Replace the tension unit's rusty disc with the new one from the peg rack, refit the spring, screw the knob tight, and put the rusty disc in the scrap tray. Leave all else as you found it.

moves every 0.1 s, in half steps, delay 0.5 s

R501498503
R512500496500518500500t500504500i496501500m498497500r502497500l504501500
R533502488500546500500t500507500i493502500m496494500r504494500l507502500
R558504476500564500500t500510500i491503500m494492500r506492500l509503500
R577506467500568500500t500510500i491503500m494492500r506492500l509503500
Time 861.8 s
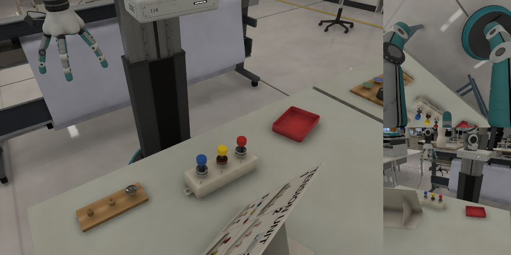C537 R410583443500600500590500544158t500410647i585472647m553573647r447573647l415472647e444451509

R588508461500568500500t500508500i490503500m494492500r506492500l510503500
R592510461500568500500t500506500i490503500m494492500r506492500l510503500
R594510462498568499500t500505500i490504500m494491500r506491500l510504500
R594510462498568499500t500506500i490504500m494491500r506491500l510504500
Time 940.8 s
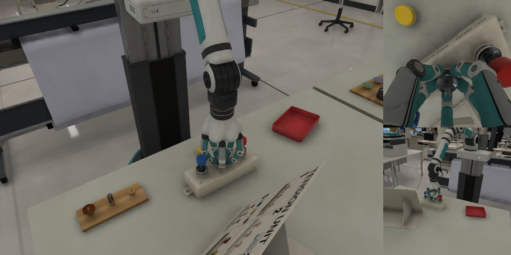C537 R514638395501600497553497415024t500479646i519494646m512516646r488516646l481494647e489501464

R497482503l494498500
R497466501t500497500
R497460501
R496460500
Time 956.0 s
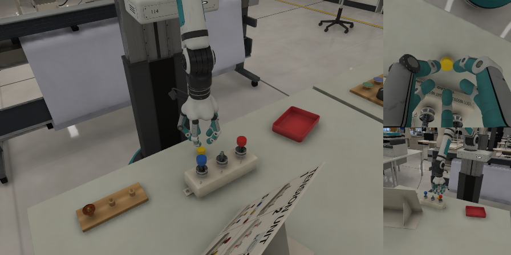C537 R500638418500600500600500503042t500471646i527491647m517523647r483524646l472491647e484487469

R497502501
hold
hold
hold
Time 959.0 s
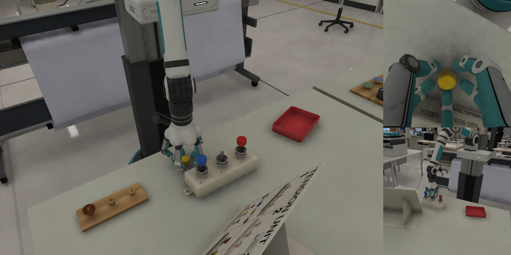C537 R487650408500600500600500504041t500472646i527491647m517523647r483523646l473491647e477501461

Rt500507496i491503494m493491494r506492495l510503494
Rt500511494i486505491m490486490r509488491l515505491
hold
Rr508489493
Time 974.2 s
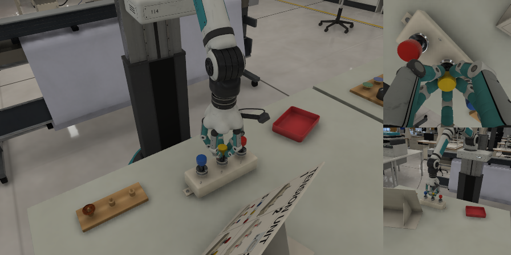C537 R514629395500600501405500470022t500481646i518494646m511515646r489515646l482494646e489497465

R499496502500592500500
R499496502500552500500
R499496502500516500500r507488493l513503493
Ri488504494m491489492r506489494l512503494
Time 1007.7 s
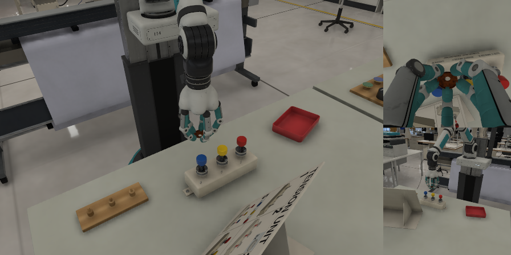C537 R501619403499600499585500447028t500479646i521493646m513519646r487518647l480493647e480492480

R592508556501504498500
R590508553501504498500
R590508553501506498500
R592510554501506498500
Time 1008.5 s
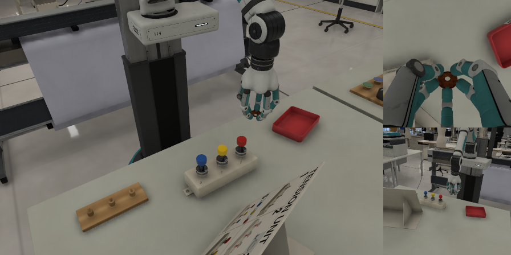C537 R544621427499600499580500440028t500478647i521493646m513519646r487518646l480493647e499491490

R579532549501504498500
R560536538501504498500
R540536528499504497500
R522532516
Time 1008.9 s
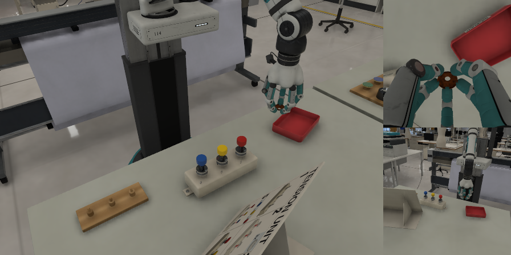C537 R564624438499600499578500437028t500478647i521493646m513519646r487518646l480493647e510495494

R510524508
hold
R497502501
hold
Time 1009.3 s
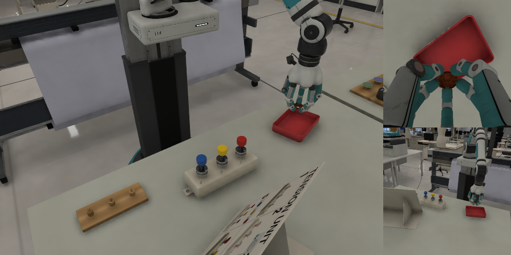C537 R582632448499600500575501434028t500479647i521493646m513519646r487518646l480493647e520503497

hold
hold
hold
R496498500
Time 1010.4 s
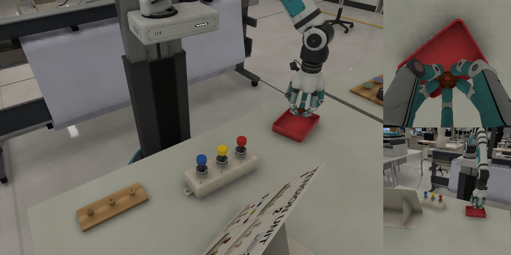C537 R585637450500600499575500434028t500479647i521493646m513519646r487518646l480493647e523507497

R496542498
R497532501
R497520501
R497510501
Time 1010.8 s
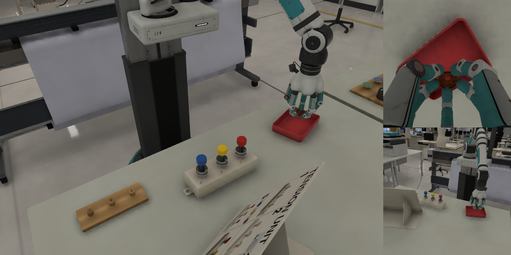C537 R584640450500600499575500434028t500479647i520493646m513519646r487518646l480493647e523508496

hold
R497500501
hold
hold
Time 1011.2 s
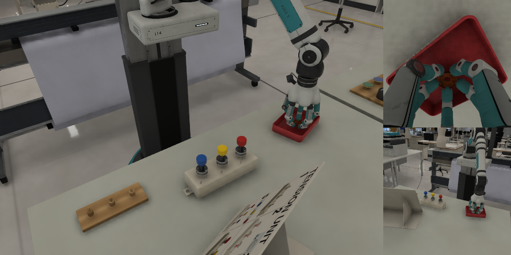C537 R584649449500600499575500434028t500479647i520493646m513519646r487518646l480493647e525514494

R497498501
hold
hold
Rt500502499i498501499m498498499r502498499l503501499
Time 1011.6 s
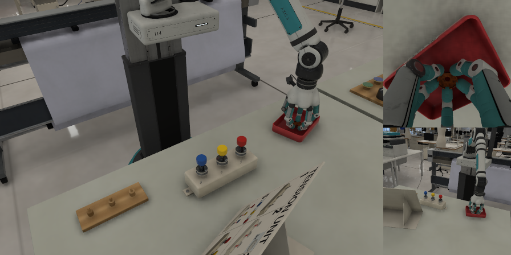C537 R584651449500600499575500434028t500479647i520493646m513519646r487518646l480493647e526515493

R497496501t500501500i499500500m500499500r500499500l501500500
Rt500499500i501500500m500501500r500501500l499500500
Rm501501500r499501500
Rt500499500i501500500l499500500
Rt500499500i501499500m501501500r499501500l499499500
Rt500496500i504499500m502503500r498503500l496498500
Rt500496500
Rm501502500
Rl498500499
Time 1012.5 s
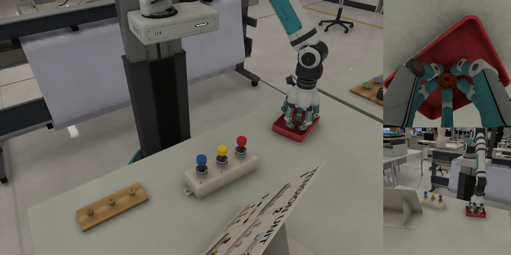C537 R584650449500600499575500434031t500477647i522493646m514520646r486519647l478493647e526515493

R497488501
R497472503
R497460503
R497456501
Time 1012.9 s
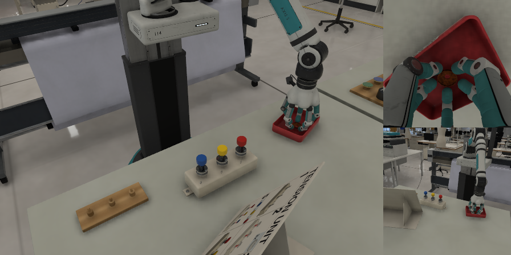C537 R584650449500600499575500434036t500474647i524492646m516522646r485521647l475491647e526515493

R489454506
R473456517
R463448526
R457436530
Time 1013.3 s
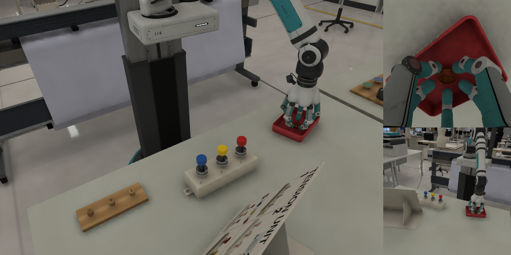C537 R584648449500600499575500434038t500473647i526492646m516523646r484522647l474491646e525514494

R460430529
R468438524
R478452517
R485468511
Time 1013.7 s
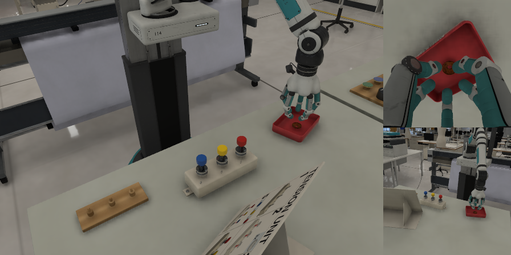C537 R581639451500600499575499434038t500473647i526492646m516523646r484522647l474491646e522506496

R491480505
hold
hold
hold
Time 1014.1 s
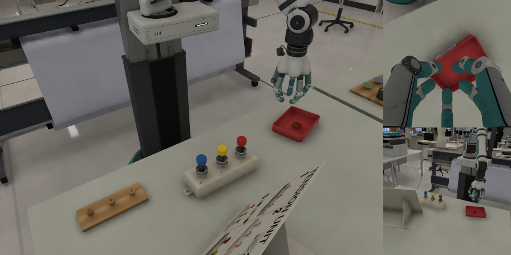C537 R573625457500600499575499434038t500473647i526492646m516523646r484522647l473491646e514492503

hold
hold
hold
hold
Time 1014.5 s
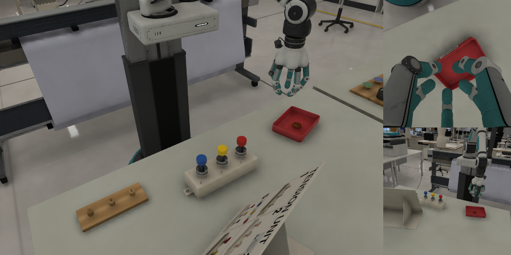C537 R572621458500600499575499434038t500473647i526492646m516523646r484522647l473491646e511489504

hold
hold
hold
hold
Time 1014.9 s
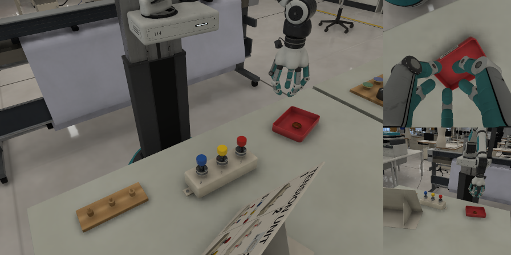C537 R572621458500600499575500434038t500473647i526492646m516523646r484522647l473491646e511489504

hold
hold
hold
hold
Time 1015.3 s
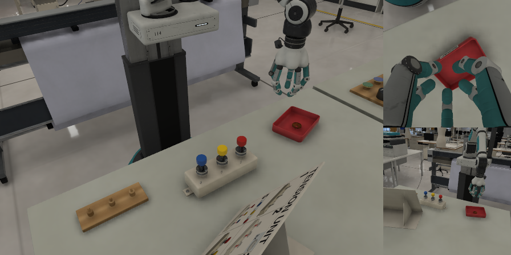C537 R572621458500600499575500434038t500473647i526492646m516523646r484522647l473491646e511489504

done
